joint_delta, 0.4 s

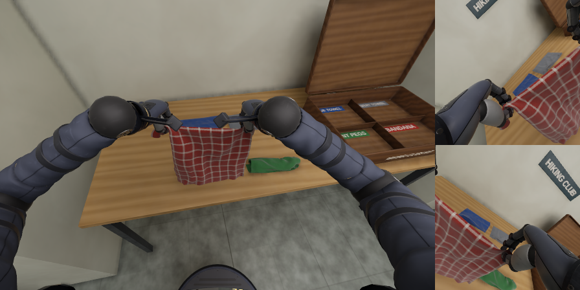R joints 52 28 -50 127 22 -104 56, 513 -87 361, 21 0 -98, 97 7 21, 0, tips 16 42 123, 24 54 125, 6 54 124, -10 43 56, -22 42 51. L joints 51 44 -46 131 33 -93 53, 509 156 363, 22 0 -98, -97 13 -21, 0, tips 16 -42 122, 23 -55 124, 6 -53 123, -10 -43 56, -22 -41 51. Torso joints 834. Base. Head 0 50. Camera 127 1 741, 64 0 -77, 0 -100 0

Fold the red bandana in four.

R499502501501501502500500t501508497i499495498m500497499r500500500l501499501 L501497498498498498500500t501494498i499505498m500501499r500501500l500500500 B500500579 E500501
